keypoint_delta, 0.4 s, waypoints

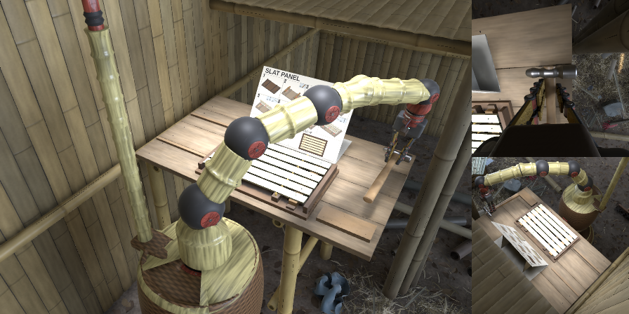R 565 841 1089, -9 99 7, 81 11 -57, 24. Base. Camera 1713, -1 61 80, 100 2 0

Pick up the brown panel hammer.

R467471444471480534429486561 B500500500
